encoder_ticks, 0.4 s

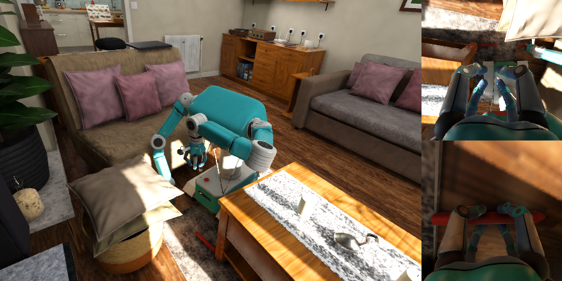R joints 73 23 -124 60 -124 30 34, 378 -221 14, 1 -5 -100, -52 -85 4, 31, tips 0 -22 124, 22 0 124, 0 23 124, -22 0 124. L joints 119 63 -66 119 -74 95 40, 460 134 630, 0 0 -100, 70 -71 1, 27, tips 0 20 123, 19 0 123, 0 -20 123, -20 0 123. Torso joints 7. Base. Camera 1027 737 1271, -63 -58 -52, -70 71 6
2880,2315,636,2729,633,2391,2430,31,0,-22,124,22,0,124,0,23,124,-22,0,124,3406,2761,1300,3407,1208,3130,2504,27,0,20,123,19,0,123,0,-20,123,-20,0,123,7,0,0,2048

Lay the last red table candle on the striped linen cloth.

2880,2315,637,2729,633,2391,2430,12,0,-9,117,3,0,113,0,3,113,-4,0,114,3406,2761,1300,3407,1208,3130,2504,27,0,20,123,19,0,123,0,-20,123,-20,0,123,7,0,0,2048
